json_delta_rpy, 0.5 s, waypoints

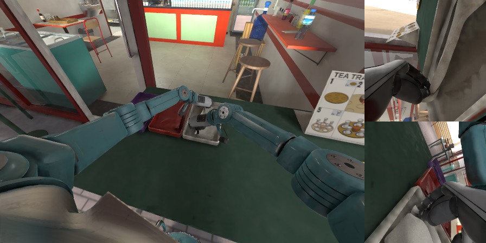R 552 177 40, 36 13 -92, -23 97 5, 0, tips 15 45 122, 23 53 125, 2 54 126. L 736 205 38, 64 10 -76, -31 94 -14, 0, tips 12 -48 121, 22 -56 125, 4 -59 125. Base. Head 28 46. Camera 143 38 533, 61 33 -72, 47 -88 0

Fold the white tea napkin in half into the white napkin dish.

{"right": {"position": {"x": 0.5, "y": 16.7, "z": -7.9}, "rotation": {"roll": 0.7, "pitch": -1.2, "yaw": -0.3}, "thumb": {"thumb_x": 4.2, "thumb_y": 24.9, "thumb_z": -13.4}, "index": {"index_x": -4.0, "index_y": -20.3, "index_z": -10.3}, "middle": {"middle_x": 2.1, "middle_y": -11.3, "middle_z": -6.1}}, "left": {"position": {"x": 1.0, "y": 25.5, "z": -6.5}, "rotation": {"roll": 0.0, "pitch": 0.0, "yaw": 0.5}, "thumb": {"thumb_x": 6.6, "thumb_y": -20.8, "thumb_z": -11.2}, "index": {"index_x": -2.3, "index_y": 18.5, "index_z": -8.2}, "middle": {"middle_x": 0.8, "middle_y": 10.9, "middle_z": -5.6}}}
